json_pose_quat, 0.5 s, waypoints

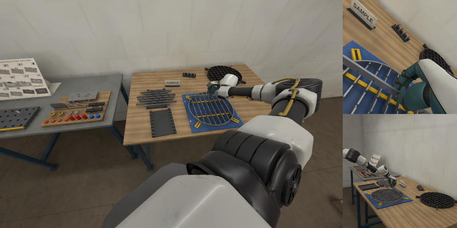R 377 -678 116, 5 -2 -100, 86 -50 6, 0, tips 15 40 124, 24 55 125, 7 54 125, -10 43 56, -22 42 50. Base. Head -38 52. Camera 49 -54 699, 48 -38 -79, -62 -79 0
{"arm": {"position": [0.377, -0.678, 0.116], "rotation": [0.024, 0.867, 0.498, 0.017], "gripper": 0.000, "thumb": [0.015, 0.040, 0.124], "index": [0.024, 0.055, 0.125], "middle": [0.007, 0.054, 0.125], "ring": [-0.010, 0.043, 0.056], "little": [-0.022, 0.042, 0.050]}, "base": [0.000, 0.000, 0.000], "head": [-0.664, 0.908]}

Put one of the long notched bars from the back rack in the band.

{"arm": {"position": [0.372, -0.681, 0.086], "rotation": [0.024, 0.865, 0.501, 0.017], "thumb": [0.016, 0.052, 0.119], "index": [0.022, 0.049, 0.123], "middle": [0.006, 0.048, 0.122], "little": [-0.021, 0.042, 0.051]}}
